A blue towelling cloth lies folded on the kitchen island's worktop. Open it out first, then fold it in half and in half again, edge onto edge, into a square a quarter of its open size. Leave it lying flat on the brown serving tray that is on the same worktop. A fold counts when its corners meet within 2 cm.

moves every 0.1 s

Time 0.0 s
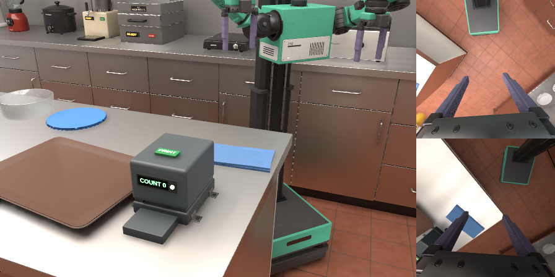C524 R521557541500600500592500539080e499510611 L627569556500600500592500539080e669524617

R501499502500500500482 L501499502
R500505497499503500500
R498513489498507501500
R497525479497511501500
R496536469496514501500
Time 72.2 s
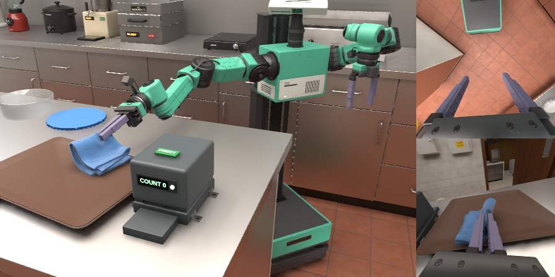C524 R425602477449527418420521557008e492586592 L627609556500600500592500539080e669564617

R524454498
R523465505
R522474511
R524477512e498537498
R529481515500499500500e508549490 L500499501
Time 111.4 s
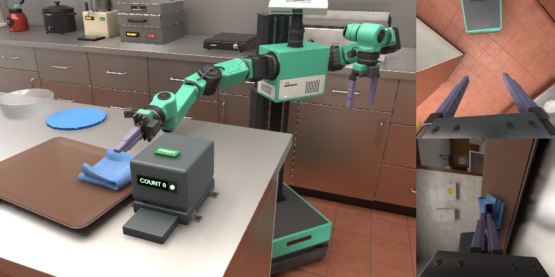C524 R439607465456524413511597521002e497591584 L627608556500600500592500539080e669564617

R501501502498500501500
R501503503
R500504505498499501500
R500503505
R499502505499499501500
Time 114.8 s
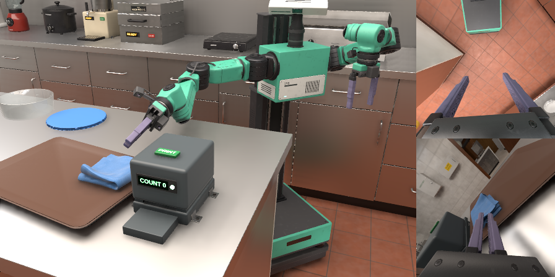C524 R444605476455527415453574549014e488591599 L627608556500600500592500539080e669564617

R502491507523489538540
R502492507522490536517
R502492506519491532500
R502493505516492527500
R501495504511495519500
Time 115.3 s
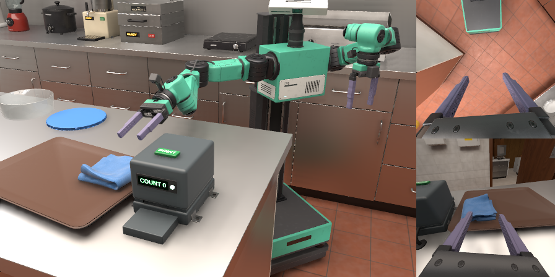C524 R445601479452531418416509553062e487590601 L627608556500600500592500539080e669564617

R501497503505498509500
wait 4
R500499501
hold
hold
R500499502
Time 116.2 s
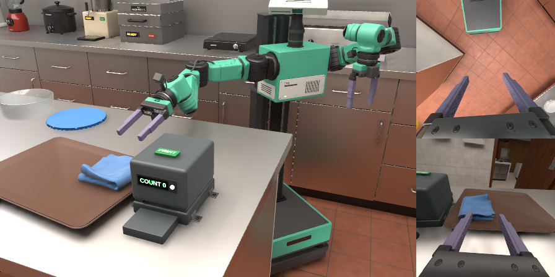C524 R445601479451531419414500552062e487590601 L627608556500600500592500539080e669564617

hold
hold
R499501499493503490492
R497504497486507478500
R496505496481509471500
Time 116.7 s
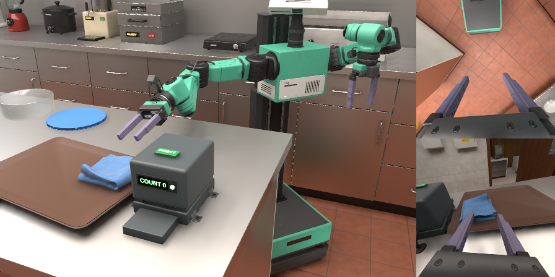C524 R444602478452530418421526556054e488590600 L627608556500600500592500539080e669564617

R495506496478511466492
R495506495475512463500
R496506495474513461492
R495507495475513461500
R495506494476512463492
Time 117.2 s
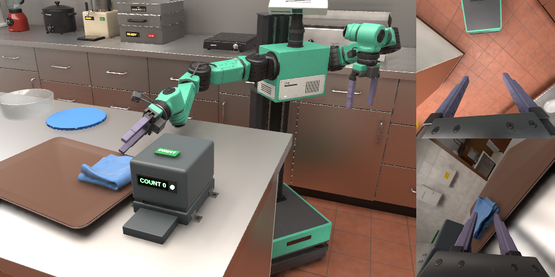C524 R440607474451525416477589540030e489592596 L627608556500600500592500539080e669564617

R495505494478511468500
R495504494482509474492
R495503495490505484500
R496502496496502493496
R497501496
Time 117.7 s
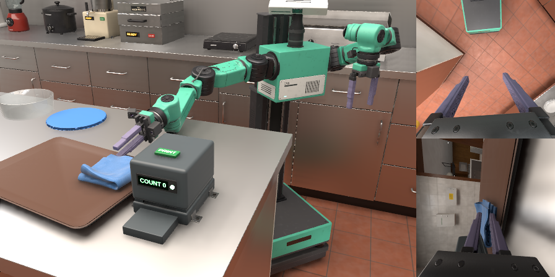C524 R438609470450523416511597519018e493594590 L627608556500600500592500539080e669564617

R498500495
R499501498
R500501501
R500500502
R501499503
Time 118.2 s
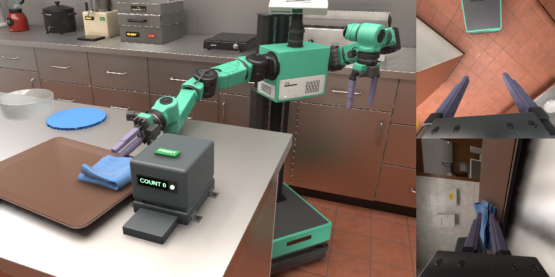C524 R437610469450522416511597519018e495595587 L627608556500600500592500539080e669564617

R502499505
R503500506
R504499507
R504499507
R503499505
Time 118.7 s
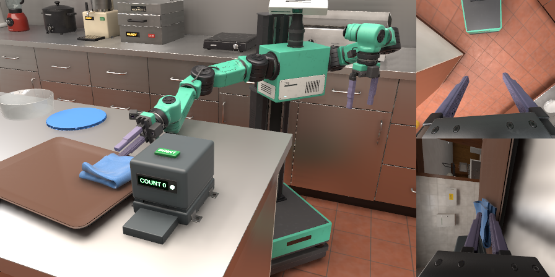C524 R438610472450522417511597519017e492594591 L627608556500600500592500539080e669564617

hold
hold
R500497503500501500500
R500496504500502500500
R497496508
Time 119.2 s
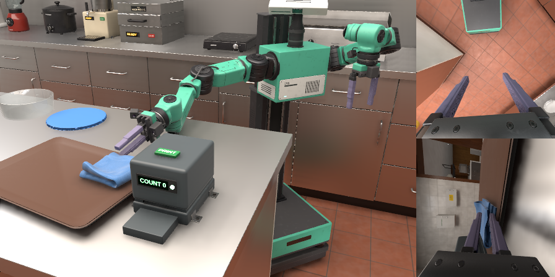C524 R438610472449522417512597519018e492594592 L627608556500600500592500539080e669564617

R494496511
R490497511
R488498509
R488500506
R489501503
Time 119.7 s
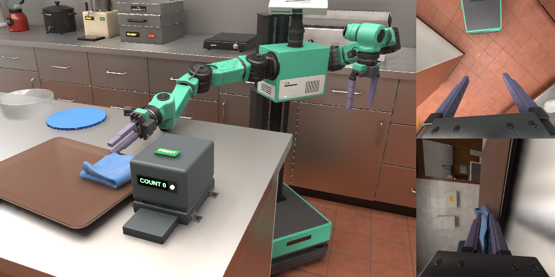C524 R432610476448522417512597519018e490593595 L627608556500600500592500539080e669564617

R491502499
R495503495
hold
R500499500
hold
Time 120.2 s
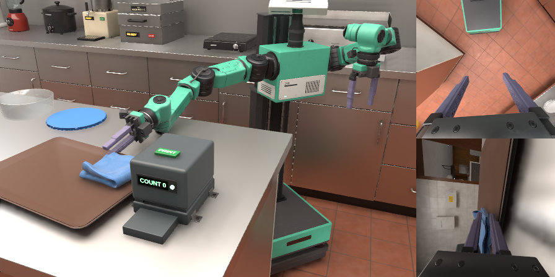C524 R430611475448523417512597519018e492595591 L627608556500600500592500539080e669564617

R501498502
hold
R499498499
R498498497500501499500
R499498496
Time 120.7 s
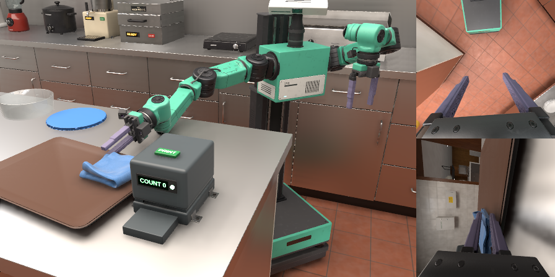C524 R429611473448523418513597519018e494595589 L627608556500600500592500539080e669564617

R500497497
R501498499
R501498501
hold
hold
R502498501499500500492
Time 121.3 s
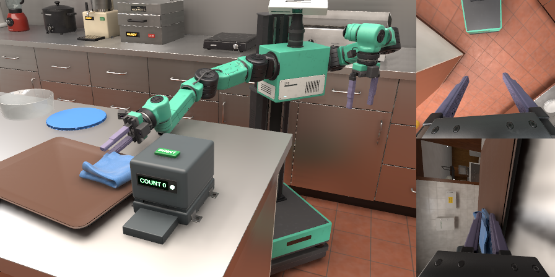C524 R429611472448523418513597519018e496596587 L627608556500600500592500539080e669564617

hold
R501499502
hold
R500498503500500500496
R501498502
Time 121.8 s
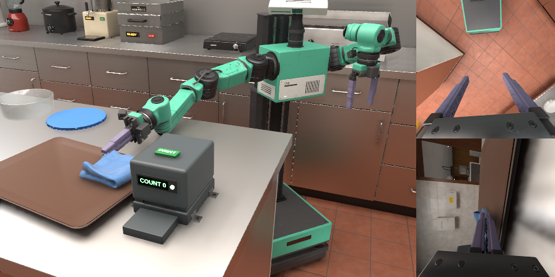C524 R429611472448523418513597519003e496596587 L627608556500600500592500539080e669564617

R501499502500500500497
R501499502
hold
hold
R502494502
R502491502
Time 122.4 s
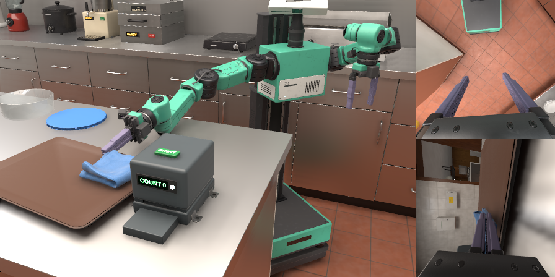C524 R429610472448523418513597519002e495595587 L627608556500600500592500539080e669564617

R502489502
R502489502500501501500
R504493504500502501500
R506496505500503501500
R505501504
